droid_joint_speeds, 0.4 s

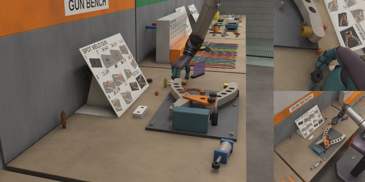R joints 11 85 -29 69 -90 -61 41, 575 -145 18, -1 0 -100, 57 82 0, 41, tips 15 19 124, 24 75 125, 7 75 126, -10 40 66, -21 39 59. Torso joints 906. Base. Camera 293 1368 487, 31 -90 -32, -95 -32 -1

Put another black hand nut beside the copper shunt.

[0.00, 0.00, 0.00, 0.00, 0.00, 0.00, 0.00, 0.71, 0.002, 0.017, 0.000, 0.000, -0.018, 0.000, 0.000, -0.022, 0.000, 0.000, 0.000, 0.000, 0.000, 0.000, 0.000, 0.000, 0.000, 0.000, 0.000]
